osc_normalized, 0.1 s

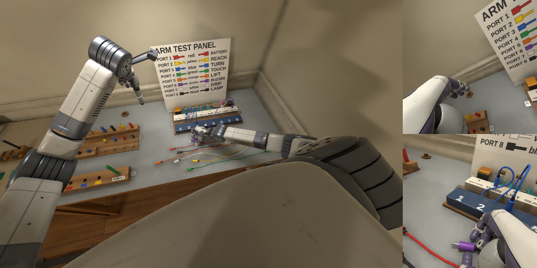R 516 -190 -3, 4 51 -86, 100 -8 0, 12, tips 18 28 107, 18 66 108, 6 43 74, -10 40 66, -21 39 60. L 624 -13 356, 0 0 -100, -100 0 0, 96, tips 15 12 123, 21 -106 124, 4 -106 125, -13 -107 122, -28 -104 102. Base. Camera 111 -32 741, 48 -25 -84, -46 -89 0

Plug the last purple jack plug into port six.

[0.000, 0.000, 0.000, 0.000, 0.000, 0.000, 0.76, 0.000, 0.000, 0.000, 0.000, 0.000, 0.000, 0.000, 0.000, 0.000, 0.000, 0.000, 0.000, 0.000, 0.000, 0.000, 0.000, 0.000, 0.000, 0.000, 0.000, 0.000, -1.00, 0.000, 0.000, 0.000, 0.000, 0.000, 0.000, 0.000, 0.000, 0.000, 0.000, 0.000, 0.000, 0.000, 0.000, 0.000, 0.000, 0.000, 0.000]
